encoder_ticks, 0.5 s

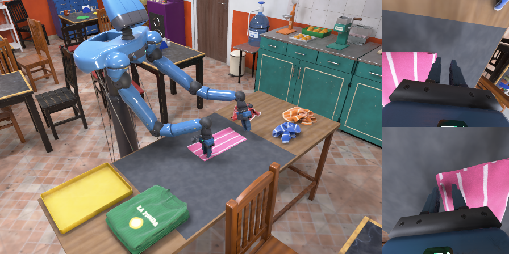R joints -7 24 87 -2 -108 -49, 578 -165 832, 5 -3 -100, -82 58 -6, 32. L joints -5 51 45 12 -75 -121, 776 106 884, 33 -23 -91, 75 -53 41, 24. Torso joints 630. Base. Camera 989 -1508 1981, -30 78 -56, 94 34 -3
1970,2319,3037,2022,816,1493,32,1988,2626,2557,2186,1198,672,24,630,0,0,2048

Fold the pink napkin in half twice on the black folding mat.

1980,2332,2986,2045,828,1491,32,1987,2625,2559,2185,1197,673,24,630,0,0,2048
